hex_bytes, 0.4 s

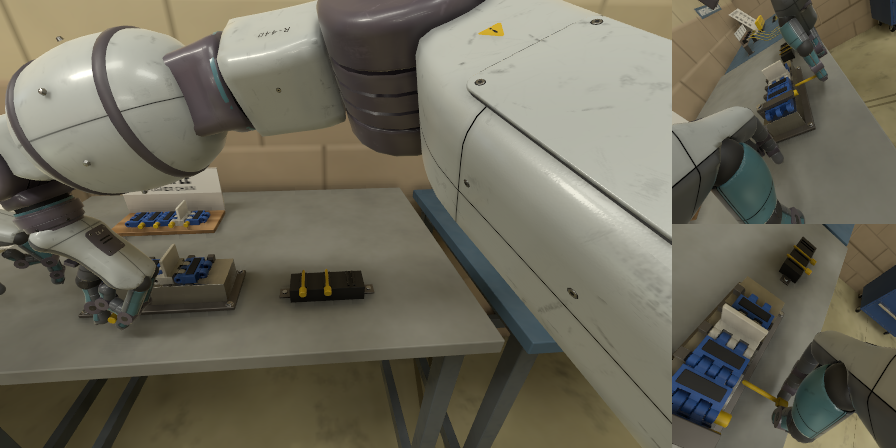R -346 348 327, -37 92 -9, 93 37 -3, 0, tips 22 45 153, 24 73 155, 9 55 81. L -560 351 415, -1 100 1, -94 -1 -35, 43, tips 21 -14 153, 21 -101 155, 9 -54 93. Base. Camera 1251, 0 49 87, 100 0 0

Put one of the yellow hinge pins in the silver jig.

8027AE7977F480A782FF5800800800800800800800800800800800800800800800A28800800800800800800800800800800800800
